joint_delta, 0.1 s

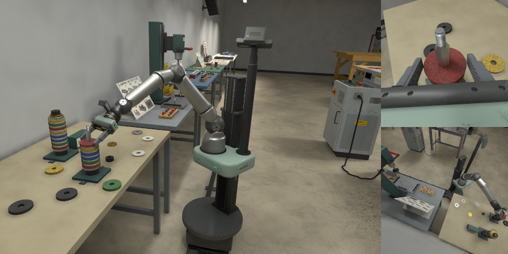R joints 37 34 39 89 36 7 118, 774 -49 166, 85 21 -48, 24 -97 0, 79. Torso joints 351. Base. Camera 1170 996 601, -65 -69 -33, -74 67 3

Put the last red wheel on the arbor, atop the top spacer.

R500500500500500500500509
